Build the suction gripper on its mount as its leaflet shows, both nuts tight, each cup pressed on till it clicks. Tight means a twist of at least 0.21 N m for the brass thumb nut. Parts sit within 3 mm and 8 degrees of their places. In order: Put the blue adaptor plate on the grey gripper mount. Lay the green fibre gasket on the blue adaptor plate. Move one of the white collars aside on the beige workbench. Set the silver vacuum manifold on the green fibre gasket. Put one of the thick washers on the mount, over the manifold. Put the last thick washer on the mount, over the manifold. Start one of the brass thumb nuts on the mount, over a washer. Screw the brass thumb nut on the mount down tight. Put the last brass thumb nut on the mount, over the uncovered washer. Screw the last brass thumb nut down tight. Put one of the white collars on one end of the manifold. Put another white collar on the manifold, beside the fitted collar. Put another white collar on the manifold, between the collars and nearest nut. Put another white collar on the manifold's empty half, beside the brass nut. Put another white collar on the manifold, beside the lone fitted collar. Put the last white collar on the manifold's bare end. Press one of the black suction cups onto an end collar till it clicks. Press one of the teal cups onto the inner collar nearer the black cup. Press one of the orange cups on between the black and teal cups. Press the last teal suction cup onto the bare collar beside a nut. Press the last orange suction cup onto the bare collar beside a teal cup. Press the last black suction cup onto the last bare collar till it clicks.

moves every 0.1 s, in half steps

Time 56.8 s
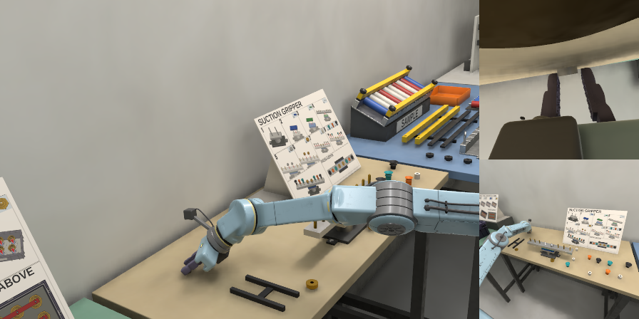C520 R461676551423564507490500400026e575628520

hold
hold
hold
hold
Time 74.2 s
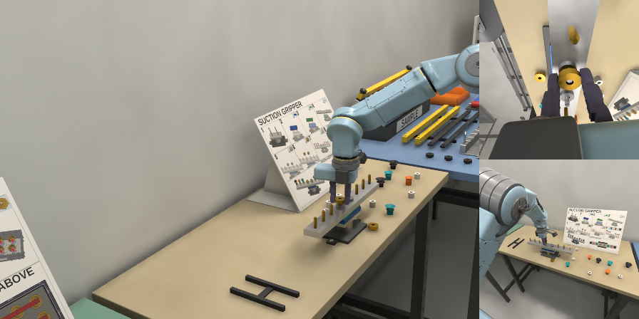C520 R562654583500600500413500549025e633566565

R492504491500606500500
R491504492500606500500
R488504495499608498500
R489504496500608500500
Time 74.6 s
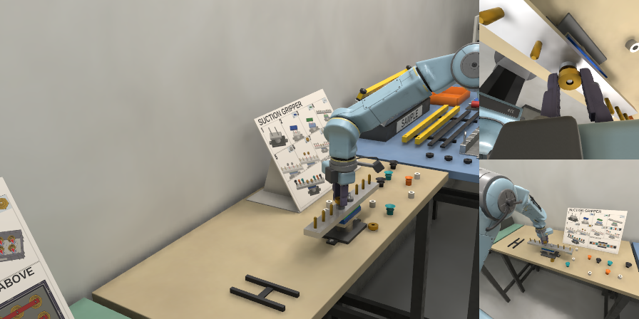C520 R560654582500600500475500597025e628564559

R489504499500610500500e479500481
R488504502499610498500
R488504505500612500500
R488504505500612500500
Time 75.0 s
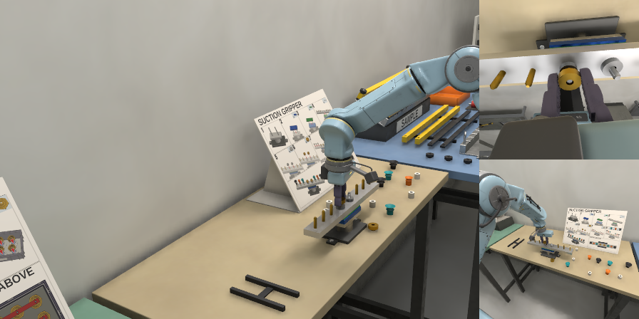C520 R558654582500600500546500589025e623564554

R491504508498614501500
R492504509498614501500
R496504511500612500500
R499504511500612500500
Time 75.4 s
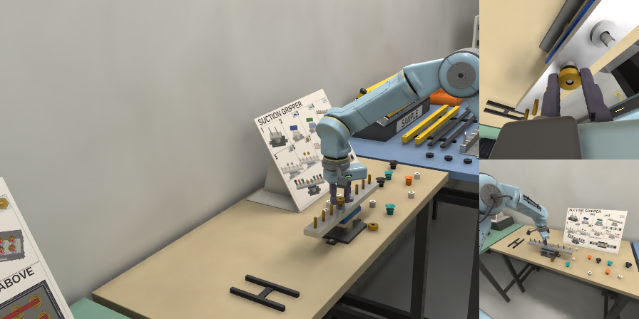C520 R556654584500600500597500523025e618565548

R500504513498612501500
R502504512500612500500
R505504509500612500500e485502482
R506504508500614500500
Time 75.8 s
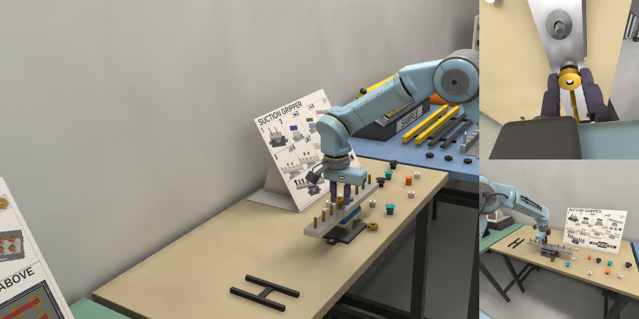C520 R557654587500600500575500434025e615565544

R508504506500614500500
R509504505500612500500
R510504502500612500500
R510504499500614500500
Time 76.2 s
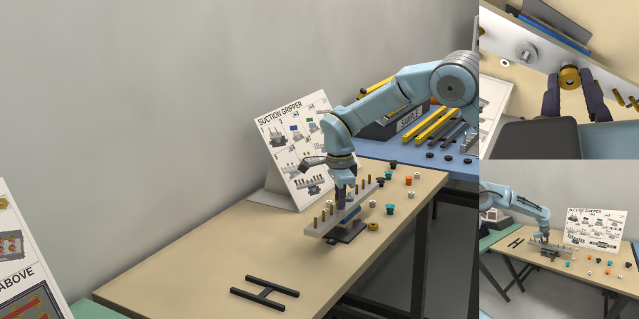C520 R559654588500600500499500400025e611566538

R509504498500614500500
R509502495500612500500
R506502492500612500500e482506466
R505502491500610500500e482508466
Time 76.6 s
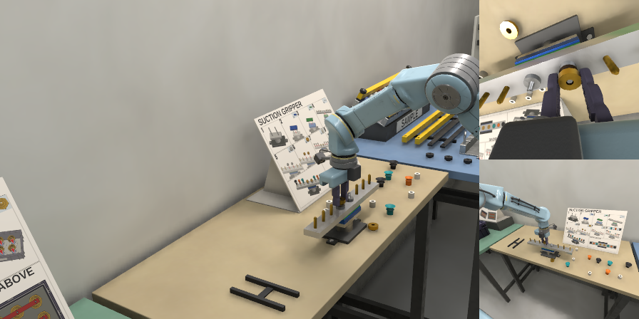C520 R562654587500600500423500436025e607566530

R503502495500570500500
R500502497
R500502500500504500500
hold
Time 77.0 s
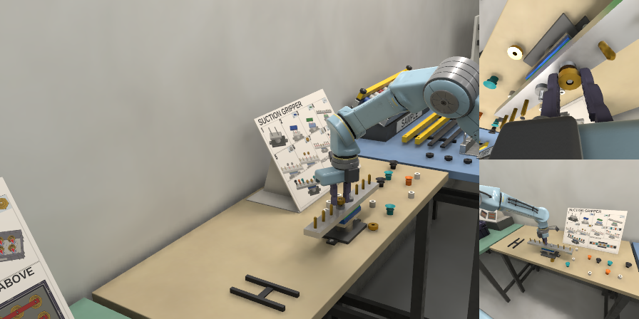C520 R562654586500600500407500462025e605567527

R500502500500500500515
R503502500500500500511
R505502503500496500500e495502494
R502500506500468500500e497504500
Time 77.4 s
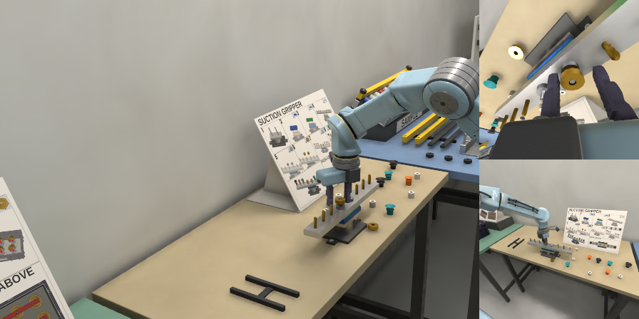C520 R563655587500600500409500458040e605567527

R495500509500436500500
R492500512500416500500
R489500512500400500500
R486502509500388500500
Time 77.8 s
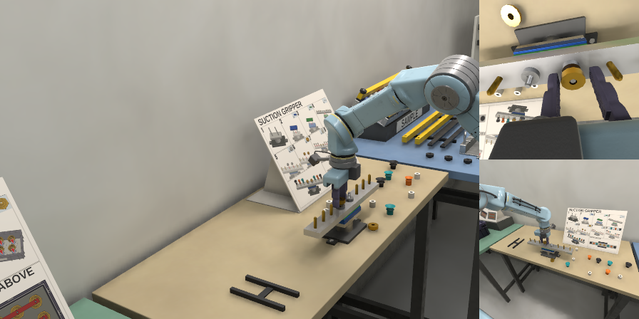C520 R561655589500600500447500416036e607567532

R484502506500384500500
R484500503500382500500
R483500499500384500500
R485500494500384500500
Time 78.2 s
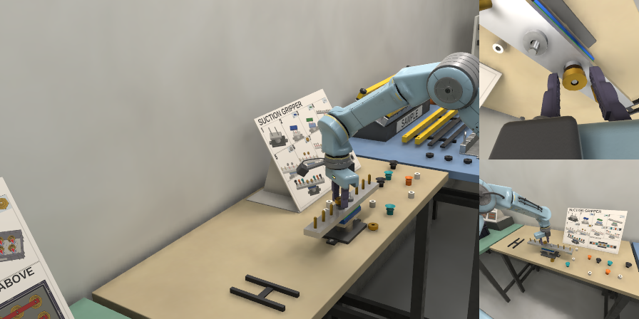C520 R557655589500600500543500410036e611567539

R485500489500384500500
R488500486500384500500
R491500484500382500500
R495500481500382500500
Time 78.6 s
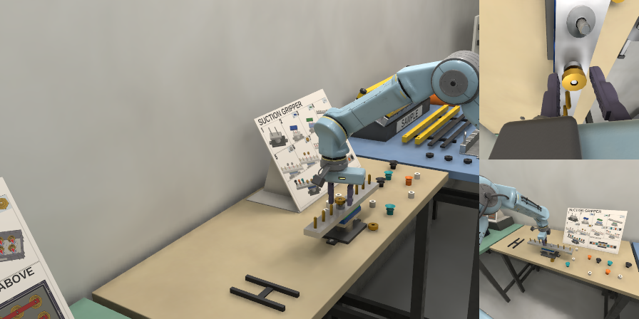C520 R555655586500600500594500466036e614566544

R497500481500382500500e523494528
R501500483500384500500
R507498484500382500500
R510498484500384500500
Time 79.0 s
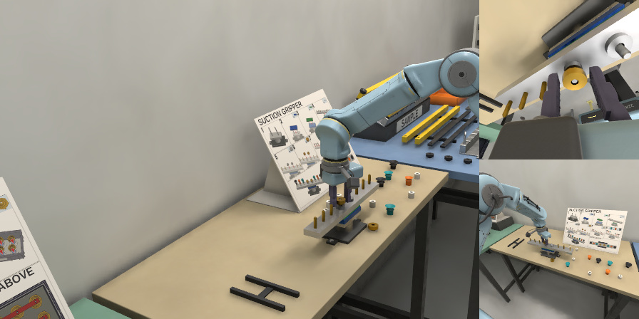C520 R556655582500600500585500552036e620565550

R513500487500384500500
R515502493500386500500
R516502494500390500500
R516500497500388500500
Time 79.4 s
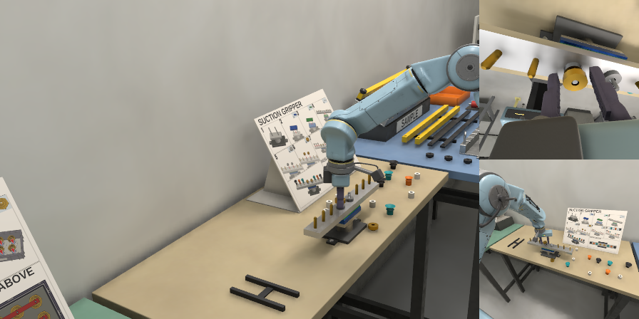C520 R559655580500600500505500600036e625564555

R517500501500392500500
R517500504500390500500
R514500507500392500500
R512500511500392500500
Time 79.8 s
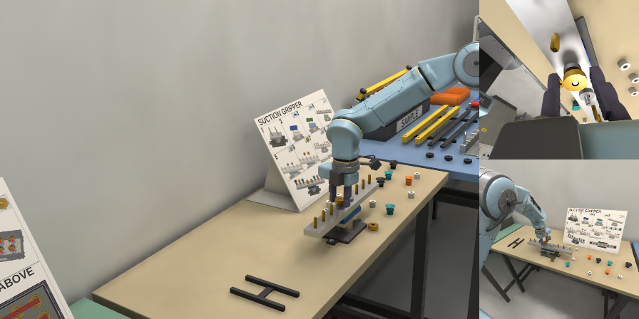C520 R562655581500600500437500578036e630564560

R509502514500394500500e524514538
R506502516500396500500
R503500516500398500500
R500500516500400500500
